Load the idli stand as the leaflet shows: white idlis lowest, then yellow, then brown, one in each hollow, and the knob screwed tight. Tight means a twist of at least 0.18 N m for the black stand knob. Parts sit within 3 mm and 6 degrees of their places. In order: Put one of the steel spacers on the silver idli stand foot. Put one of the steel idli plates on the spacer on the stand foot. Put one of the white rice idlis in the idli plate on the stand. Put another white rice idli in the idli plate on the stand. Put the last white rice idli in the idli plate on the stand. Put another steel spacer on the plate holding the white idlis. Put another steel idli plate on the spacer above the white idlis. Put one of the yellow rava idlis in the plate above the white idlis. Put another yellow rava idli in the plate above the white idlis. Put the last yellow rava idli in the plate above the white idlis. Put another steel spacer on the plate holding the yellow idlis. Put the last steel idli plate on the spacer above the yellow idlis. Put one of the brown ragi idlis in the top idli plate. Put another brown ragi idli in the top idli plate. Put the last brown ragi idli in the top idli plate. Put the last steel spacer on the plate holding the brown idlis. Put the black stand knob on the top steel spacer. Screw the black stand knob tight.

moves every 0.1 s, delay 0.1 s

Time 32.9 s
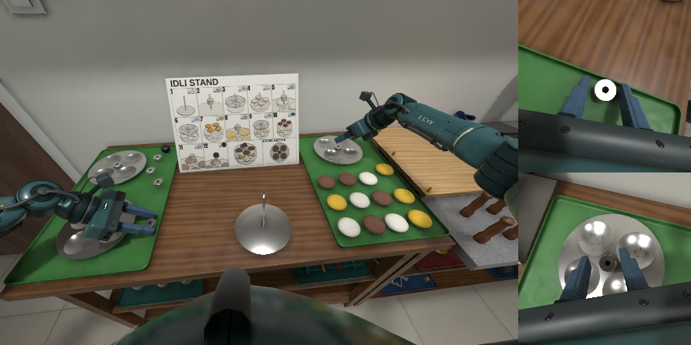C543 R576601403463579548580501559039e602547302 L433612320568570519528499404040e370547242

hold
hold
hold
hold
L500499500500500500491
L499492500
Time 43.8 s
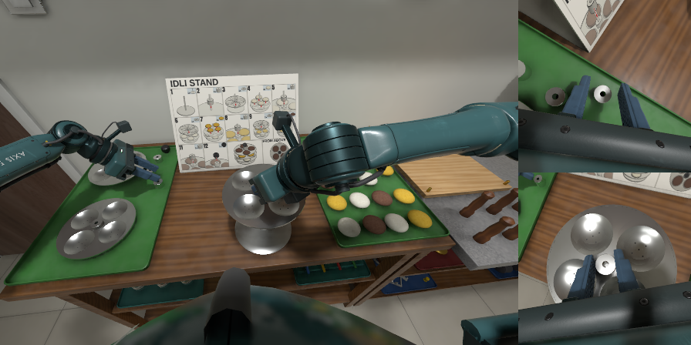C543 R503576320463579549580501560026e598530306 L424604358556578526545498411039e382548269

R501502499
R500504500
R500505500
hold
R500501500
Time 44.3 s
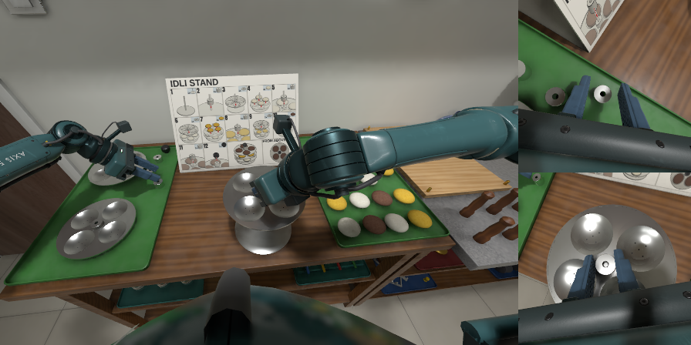C543 R503578320463579549580501560026e598531305 L424604358556578526545498411039e382548269

R500500500
hold
R500501500
R500508500
R501518500
R500527500e498514501 Le500500500
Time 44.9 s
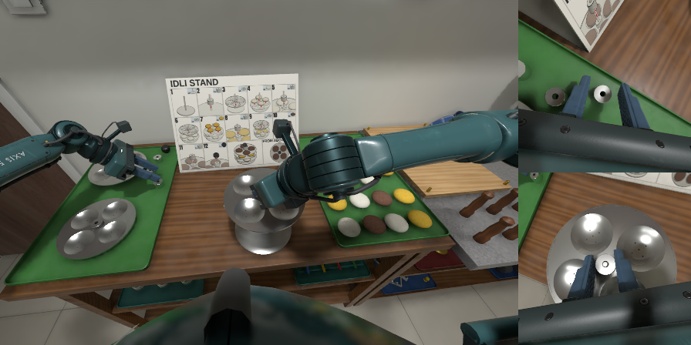C543 R503580320463579549580501560026e598532306 L424604358556578527545498411039e382548269

R500536501e497517501
R499536501
R499535500
R499529500
R500522500
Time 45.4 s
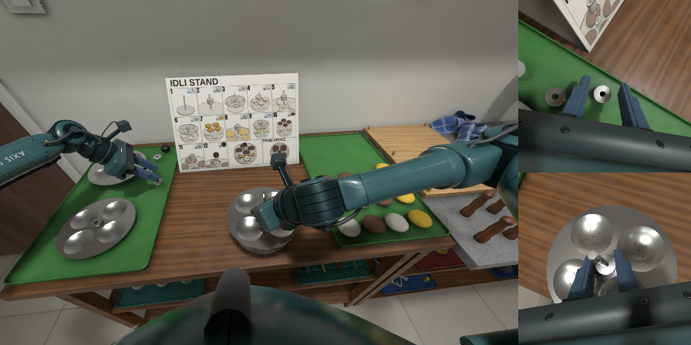C543 R503600320463579549580501560026e597545306 L424603358556578526545498411039e382548269

R500513500
R501506500500501499514
R501502500500501499513
R500501500
R500500500
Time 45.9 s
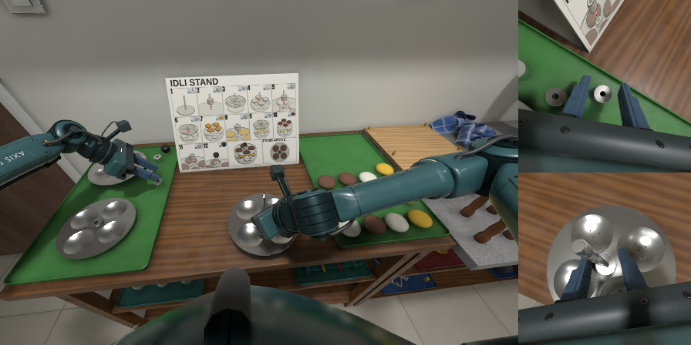C543 R503604320464579549581500559039e596547306 L424603358556578527545498411039e382548269

hold
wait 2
R506493492
R514486485499499500500
R528485488496498498500e528480484
R540489495494498495500e538474476
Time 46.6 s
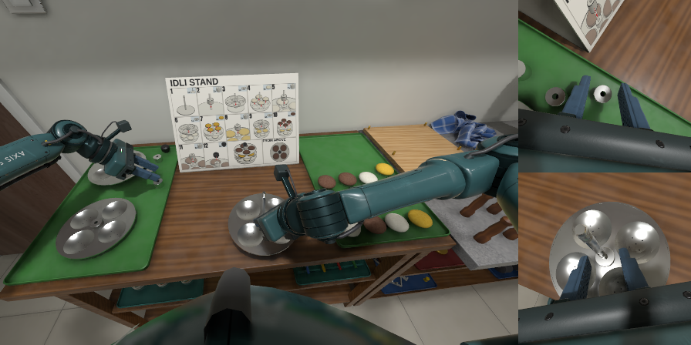C543 R507600316464580547580501560039e603543302 L424603358556578526545498411039e382548269

R546496506491497493500
R547503515489497492525
R547506519489497492500
R547507519489496491500
R548506520489496491500
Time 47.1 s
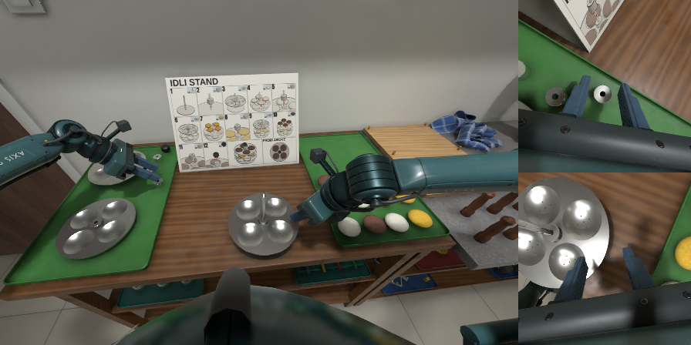C543 R530599321472590532577501564053e619535288 L424603358556578526545498411039e382548269

R548505520489496490500e509493487
R548504521490496490500e503493494
R547505522490497490500
R548505522490497490500
R546504521491496490500
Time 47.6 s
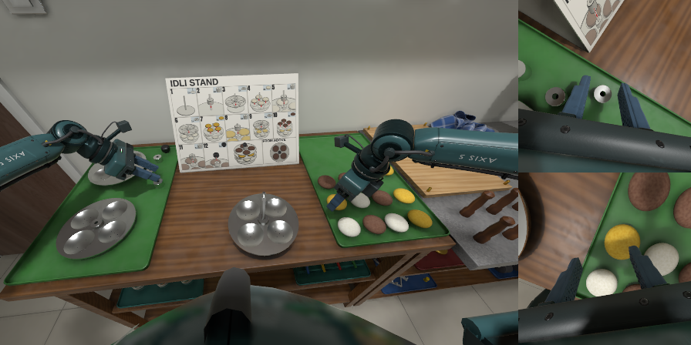C543 R560603334489599509572501569064e623533282 L424603358556578526545498411039e382548269

R538503517493497492500
R528502512495498494500
R515501506497499496500
hold
hold
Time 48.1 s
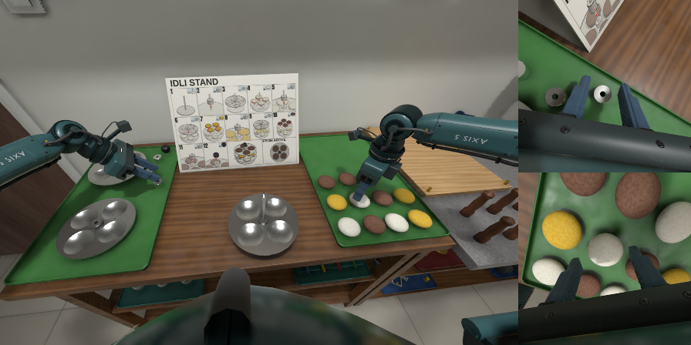C543 R575604340500600499570501572064e622533284 L424603358556578526545498411039e382548269

R500509499
R501517498
R502519498
R501516499
R500510500
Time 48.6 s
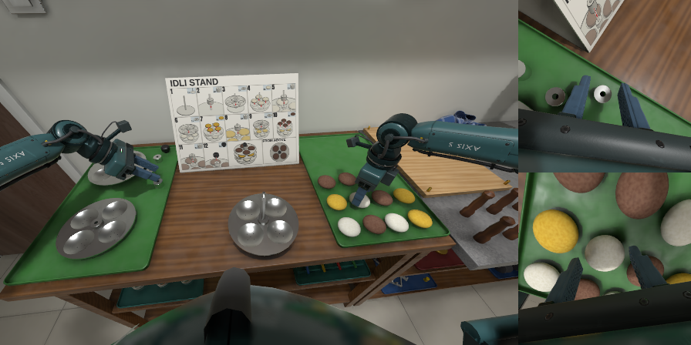C543 R575610340500600499570501572064e622534285 L424603358556578526545498411039e382548269

R500505500e500499501
R500502499e500498501
Re500499500
hold
R500500501500500500488
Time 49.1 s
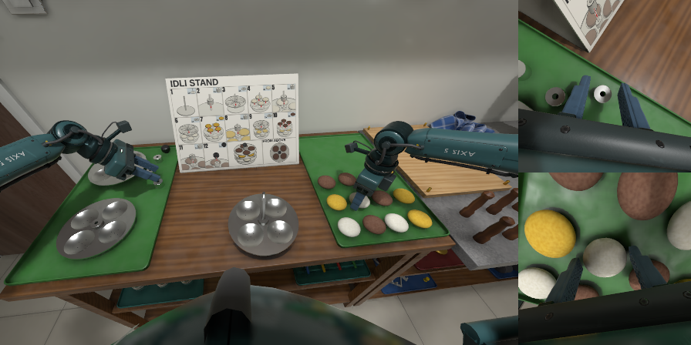C543 R575613339500600499570500572064e621535285 L424604358556578527545498411039e382548269

hold
hold
hold
R500499500
R500494500
